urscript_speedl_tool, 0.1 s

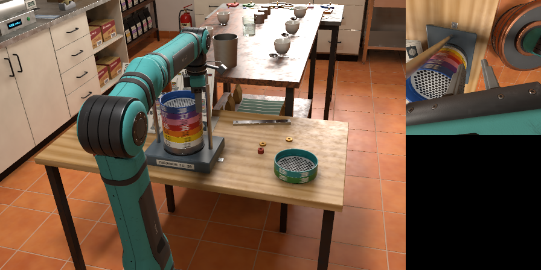R -49 607 1264, -1 100 0, 8 1 -100, 30. Base. Camera 876, -3 49 87, 100 6 0

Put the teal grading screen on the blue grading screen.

speedl(in_tool([0.229, 0.080, 0.122, 0.00, 0.06, 0.15]), a=5)
rq_move(185)
set_base([0.000, 0.000, 0.00])
